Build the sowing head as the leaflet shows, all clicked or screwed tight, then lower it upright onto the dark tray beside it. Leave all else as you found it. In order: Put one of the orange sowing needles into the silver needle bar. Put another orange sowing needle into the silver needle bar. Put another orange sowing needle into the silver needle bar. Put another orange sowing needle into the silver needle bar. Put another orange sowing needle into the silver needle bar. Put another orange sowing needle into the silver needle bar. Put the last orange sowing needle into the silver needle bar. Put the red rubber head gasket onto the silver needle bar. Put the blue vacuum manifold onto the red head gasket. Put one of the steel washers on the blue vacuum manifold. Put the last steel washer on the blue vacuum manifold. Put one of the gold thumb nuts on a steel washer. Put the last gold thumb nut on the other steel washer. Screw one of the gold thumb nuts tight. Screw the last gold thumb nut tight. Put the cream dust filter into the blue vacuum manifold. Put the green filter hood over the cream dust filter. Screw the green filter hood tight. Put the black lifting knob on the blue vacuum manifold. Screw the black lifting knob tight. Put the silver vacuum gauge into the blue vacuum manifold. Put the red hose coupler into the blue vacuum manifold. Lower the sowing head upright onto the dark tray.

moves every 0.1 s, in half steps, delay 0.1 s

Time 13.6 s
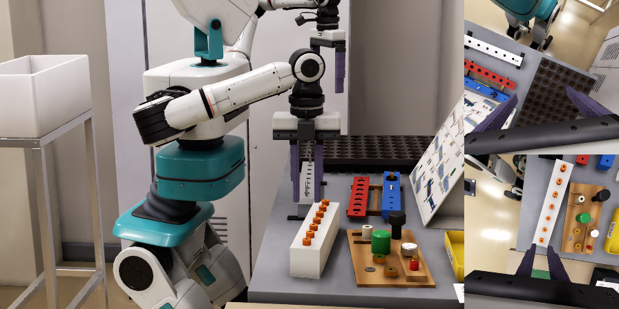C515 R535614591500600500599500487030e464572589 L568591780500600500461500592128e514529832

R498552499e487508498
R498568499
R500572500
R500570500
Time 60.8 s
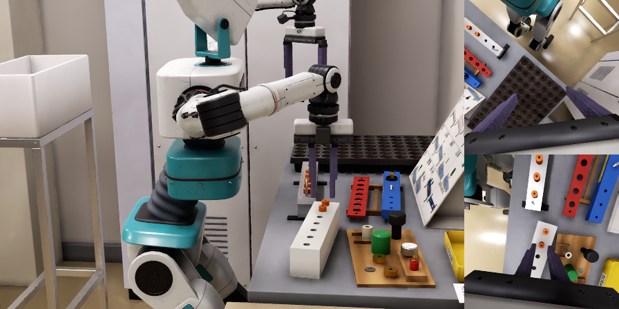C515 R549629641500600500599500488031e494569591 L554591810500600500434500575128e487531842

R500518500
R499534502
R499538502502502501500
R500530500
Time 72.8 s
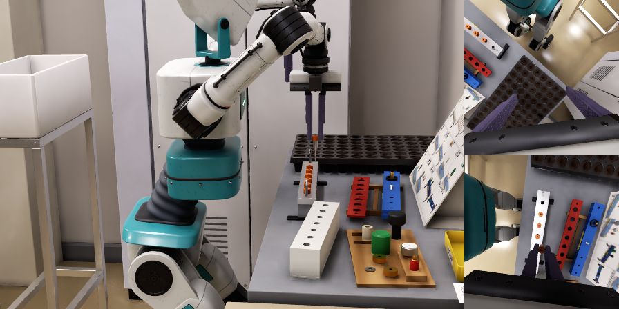C515 R552611714500600499599500487017e531533643 L554591810500600500434500575128e487531842

R502504631e529498617
R501520610e522508600
R501536583e518514576
R503542548e514516543
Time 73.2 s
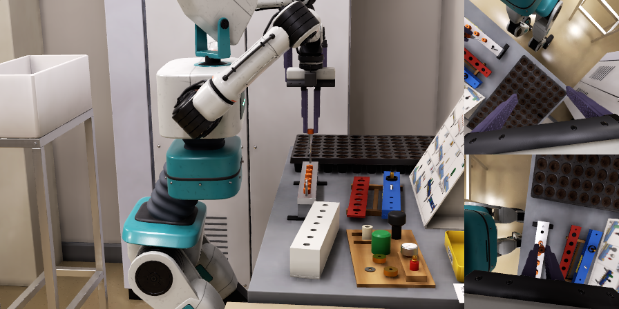C515 R551615738500600499599500487017e537534666 L554591810500600500434500575128e487531842

R504538520e512514517
R503522504e506508501
Re503502499
hold
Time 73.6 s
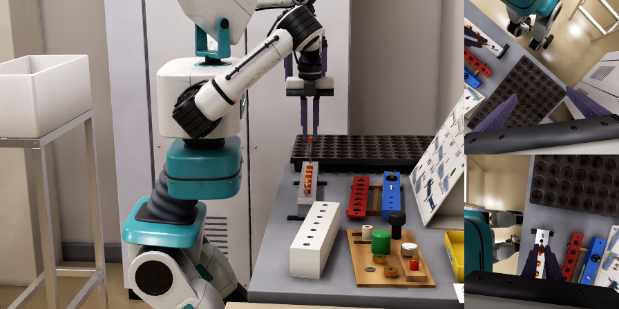C515 R552620740500600500599500487017e538536668 L554591810500600500434500575128e487531842

hold
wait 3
R500512500
R500524500
R501536503
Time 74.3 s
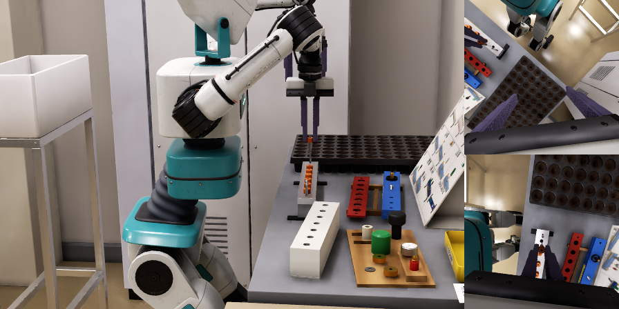C515 R552622740500600500599500487017e539537669 L554591810500600500434500575128e487531843

R502542501
R500552500
R500558500
R498546499
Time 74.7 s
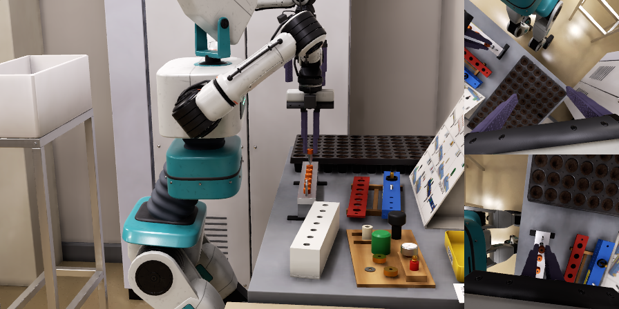C515 R552632741500600500599500487017e542541671 L554591810500600500434500575128e487531843

R500528500
R500512500
R500504500
hold
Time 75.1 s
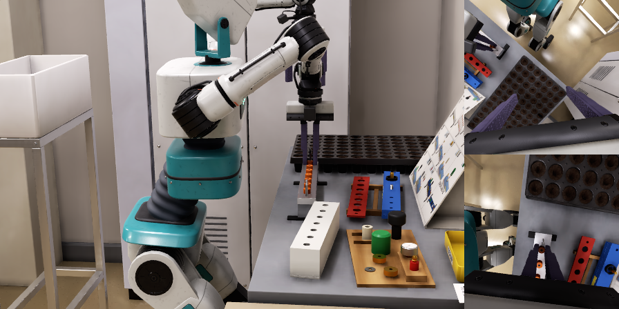C515 R552637741500600500599500487017e543542671 L554591810500600500434500575128e487531842

hold
R500510500
R500516500
R500518500
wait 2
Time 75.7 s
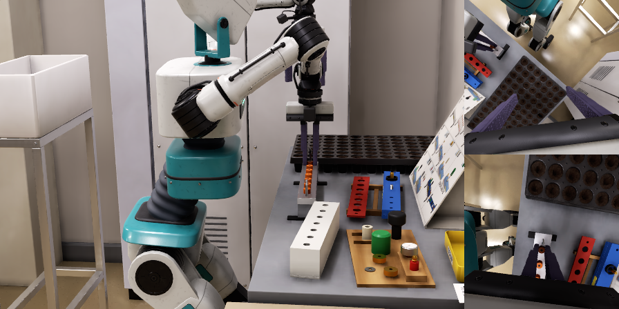C515 R552637741500600500599500487017e543542671 L554591810500600500434500575128e487531842

R500510500502500501510
R500504500502500501514
R500502500
hold
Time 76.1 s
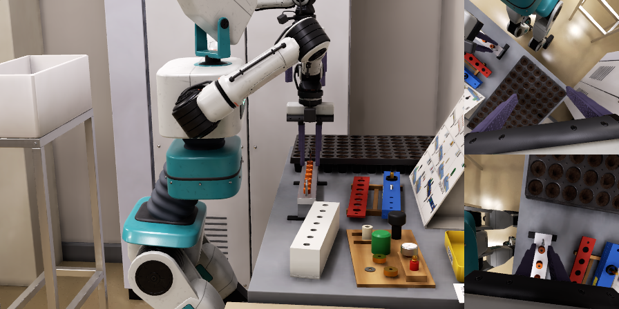C515 R552638741500600501599500487031e543543671 L554591810500600500434500575128e487531843

hold
R500496500
R500484500
R500468500e487482498
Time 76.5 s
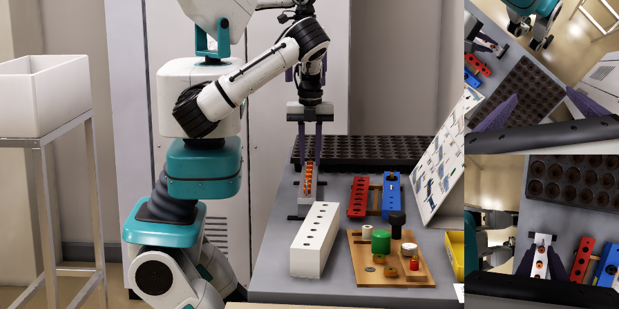C515 R552636741500600501599500487031e543542670 L554591810500600500434500575128e487531842

R503440499
R505420494500500500532
R518430478
R531458460499502502500
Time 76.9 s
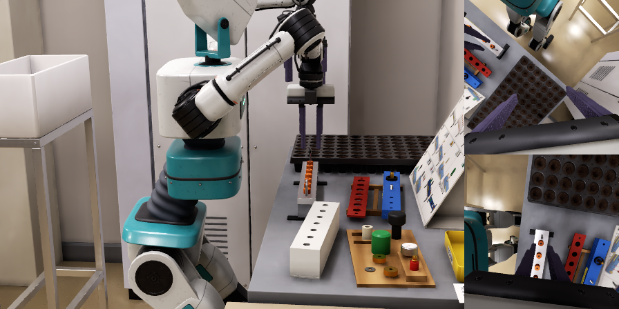C515 R554622738500600501599500487031e539537666 L554591810500600500434500575128e487531842

R548494439499504502500
R563524422498506499500
R568538413498506499500
R571540412500506500500e507526441
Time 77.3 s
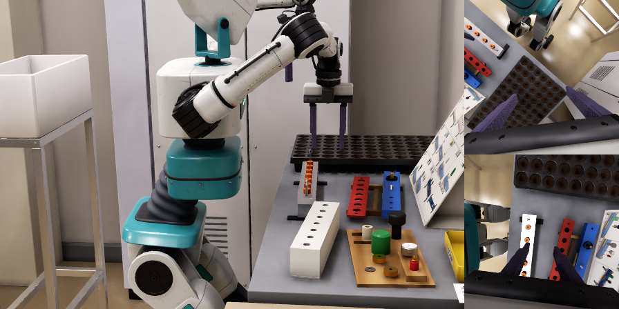C515 R566624723500600500599500483063e541541653 L554591810500600500434500575128e487531842

R566538417500506500500
R559534427
R543524445498502499500
R528514467498502499500
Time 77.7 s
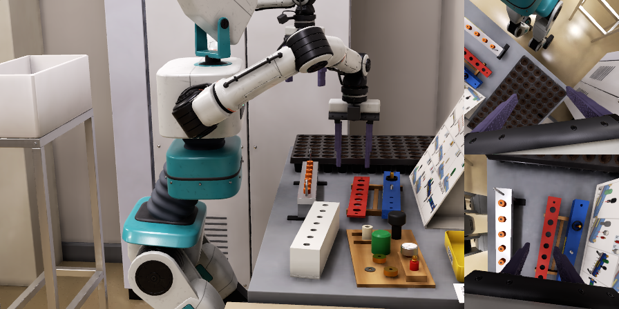C515 R579632707499600501598501480063e542546644 L554591810500600500434500575128e487531843

R512506486
hold
R500500500
hold
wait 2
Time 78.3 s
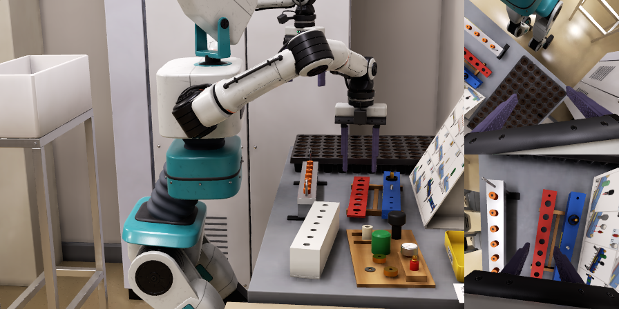C515 R580632705500600500598500480063e542547643 L554591810500600500434500575128e487531842

hold
R500516500
R502538501
R502562501500502500500
R500574500
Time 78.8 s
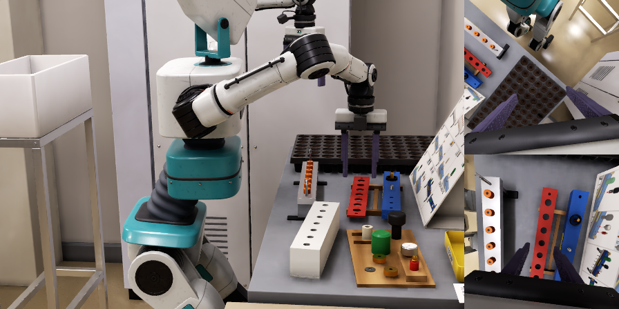C515 R581640705500600500598500479063e544550643 L554591810500600500434500575128e487531842

R500562500
R500538500e506512505
R500516500e502500505
hold
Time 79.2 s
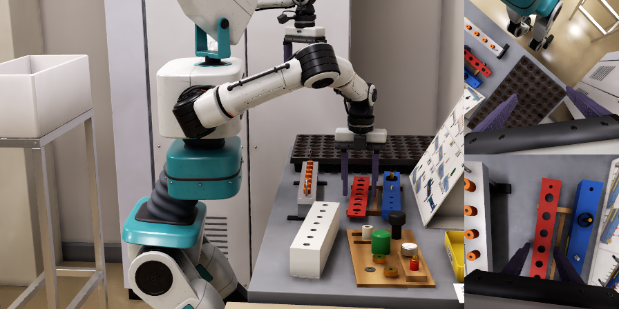C515 R581650705500600500598500479063e546554645 L554591810500600500434500575128e487531842

hold
R501500498500500500460
R500500500500500500460
R500500500500500500460
R500500500500500500460
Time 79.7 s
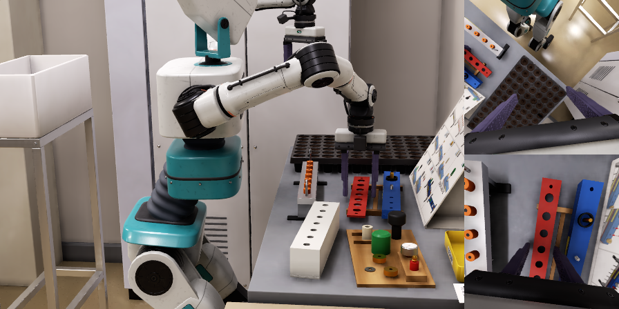C515 R581650705500600500598500479044e546554645 L554591810500600500434500575128e487531842

R500500500500500500490
R500500500500500500490
R500500500500500500490
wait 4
R500490500
R500476500
R500456500
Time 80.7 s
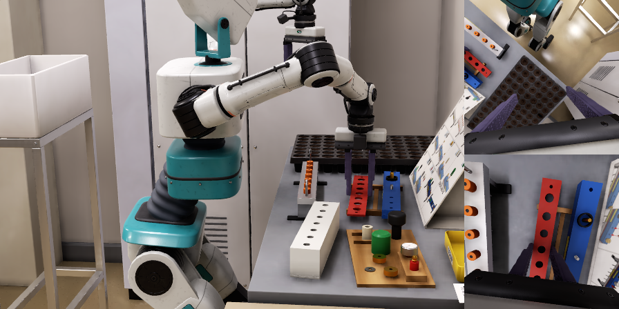C515 R581647705500600500598500479044e545553644 L554591810500600500434500575128e487531842

R500436500
R496420500
R486416502500498500500
R464430504500496500500
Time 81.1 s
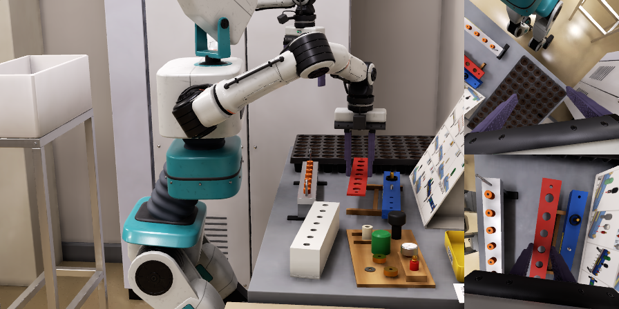C515 R579631705500600500598500479044e541546642 L554591810500600500434500575128e487531842

R445452506499494502500e474466489
R434476507499492502500e476472490
R433492509499492502500e480480490
R450500506499494502500
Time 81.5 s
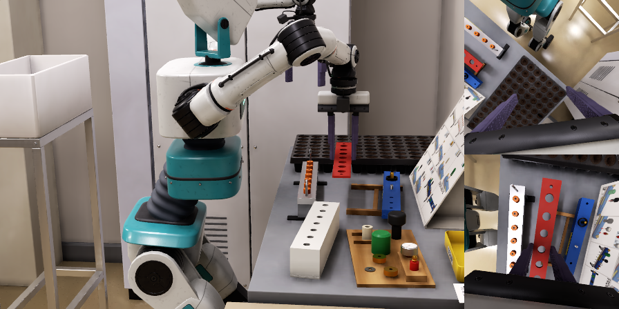C515 R566625707500600500599500485044e536540640 L554591810500600500434500575128e487531842

R471500504500496500500
R486500502502498501500
hold
hold
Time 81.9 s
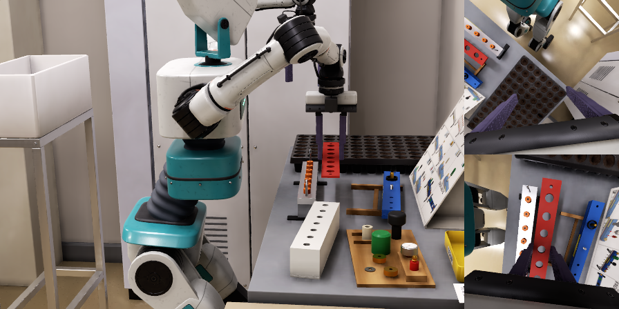C515 R562625707500600500599500487044e535539639 L554591810500600500434500575128e487531842

hold
hold
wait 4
R487500503
R470500505
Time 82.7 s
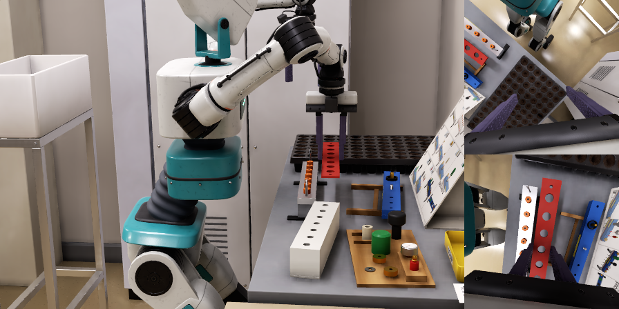C515 R561625707500600500599500487044e535539639 L554591810500600500434500575128e487531842

R450500506
R438500507
R448504505
R467510504499498502500
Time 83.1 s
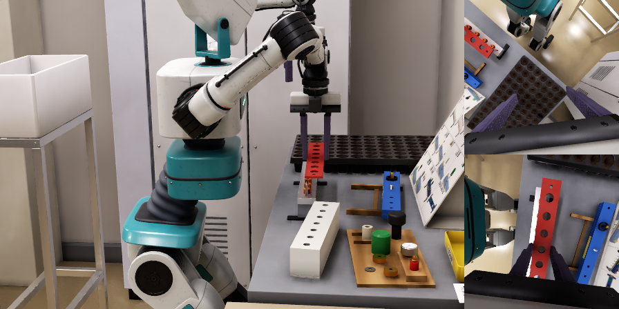C515 R550625709501600500599499487044e532537638 L554591810500600500434500575128e487531842

R486516502
R496520503e504500509
R500530500
R500538500
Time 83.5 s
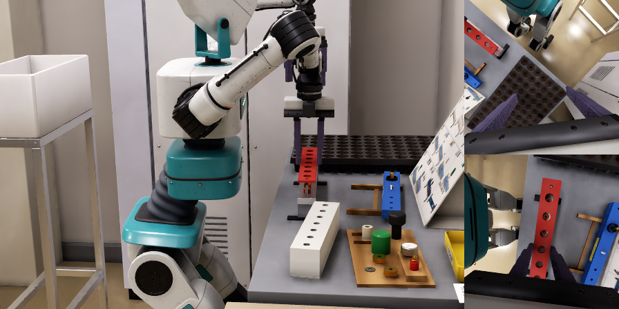C515 R548630709500600500599500487044e534537640 L554591810500600500434500575128e487531842

R500536500
R500528500
R500524500
R500528500
